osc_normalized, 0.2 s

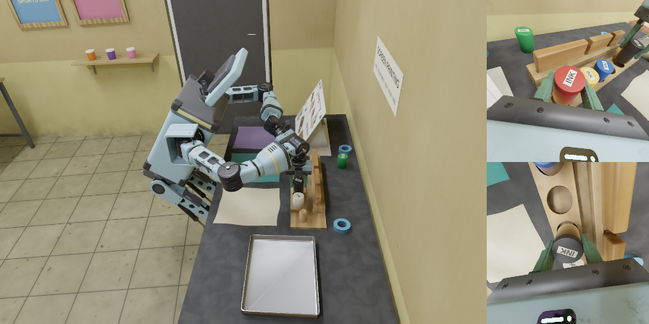R 593 -345 92, 0 0 -100, 100 0 0, 48. L 592 -82 94, 66 -60 -44, -67 -74 0, 48. Base. Camera 579 -1587 1112, -15 80 -58, 99 12 -9

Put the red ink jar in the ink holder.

[0.001, 0.000, -0.022, 0.000, 0.000, 0.000, 0.30, 0.000, 0.000, 0.000, 0.000, 0.000, 0.000, 0.30, 0.000, 0.000, 0.000]
